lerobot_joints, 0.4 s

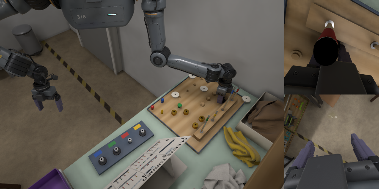R joints 56 72 -93 134 -62 -45 152, 303 -301 893, 25 -5 -97, -18 -98 0, 94. L joints 8 2 63 86 28 -81 -41, 254 642 772, 10 12 -99, 77 -64 0, 38. Torso joints 495. Base. Camera 874 127 1632, -63 4 -77, 9 100 -2
{"right_j1.pos": 56.2, "right_j2.pos": 71.8, "right_j3.pos": -93.2, "right_j4.pos": 133.7, "right_j5.pos": -61.7, "right_j6.pos": -44.7, "right_j7.pos": 151.5, "right_grip.pos": 100, "left_j1.pos": 7.9, "left_j2.pos": 2.2, "left_j3.pos": 62.7, "left_j4.pos": 85.7, "left_j5.pos": 27.6, "left_j6.pos": -81.2, "left_j7.pos": -40.7, "left_grip.pos": 41, "t1.pos": 494.9, "forward.pos": 0.0, "left.pos": 0.0, "turn_left.pos": 0.0}

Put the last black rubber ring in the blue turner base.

{"right_j1.pos": 56.3, "right_j2.pos": 71.8, "right_j3.pos": -93.1, "right_j4.pos": 133.6, "right_j5.pos": -61.6, "right_j6.pos": -44.7, "right_j7.pos": 151.4, "right_grip.pos": 100, "left_j1.pos": 5.7, "left_j2.pos": 2.3, "left_j3.pos": 61.0, "left_j4.pos": 89.3, "left_j5.pos": 23.8, "left_j6.pos": -84.6, "left_j7.pos": -35.1, "left_grip.pos": 30, "t1.pos": 495.0, "forward.pos": -0.2, "left.pos": 0.1, "turn_left.pos": 0.0}
